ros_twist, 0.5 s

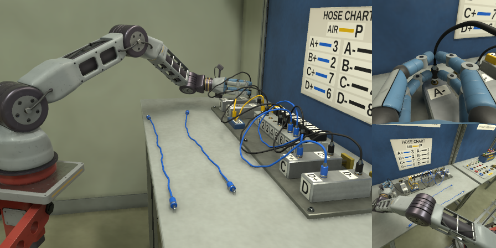R 936 -612 104, 1 -100 -4, -100 -2 4, 1, tips 19 -7 148, 18 10 147, -18 13 146, -18 -11 146. Base. Camera -469 -620 402, 93 18 -32, 19 -98 0

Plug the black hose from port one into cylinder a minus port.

twist: {linear: {x: 0.000, y: 0.001, z: -0.015}, angular: {x: 0.00, y: 0.00, z: 0.00}}
gripper: {position: 0.000}
thumb: {thumb_x: 0.000, thumb_y: 0.000, thumb_z: 0.000}
index: {index_x: 0.000, index_y: 0.000, index_z: 0.000}
middle: {middle_x: 0.000, middle_y: 0.000, middle_z: 0.000}
ring: {ring_x: 0.000, ring_y: 0.000, ring_z: 0.000}
cmd_vel: {linear: {x: 0.000, y: 0.000}, angular: {z: 0.000}}
